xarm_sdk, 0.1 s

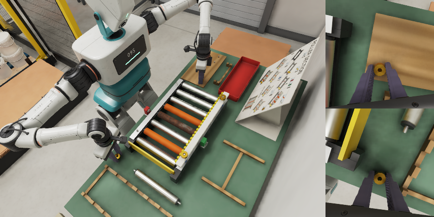R 295 -357 16, 0 0 -100, 28 -96 0, 26. L 380 245 24, 0 0 -100, -36 93 0, 27. Base. Camera 750 -465 885, -41 41 -81, 80 60 -10
right.set_servo_cartesian([295.1, -356.5, 16.0, 179.8, 0.1, 16.4])
right.set_gripper_position(171)
left.set_servo_cartesian([379.5, 244.6, 23.6, 179.9, -0.1, -158.6])
left.set_gripper_position(177)
base.move(0.0, 0.0, 0.0)

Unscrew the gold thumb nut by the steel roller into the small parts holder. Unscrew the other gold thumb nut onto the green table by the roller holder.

right.set_servo_cartesian([295.1, -356.5, 15.0, 179.7, 0.2, 16.4])
right.set_gripper_position(277)
left.set_servo_cartesian([379.6, 244.3, 22.7, 180.0, -0.2, -158.6])
left.set_gripper_position(277)
base.move(-0.1, 0.0, 0.0)
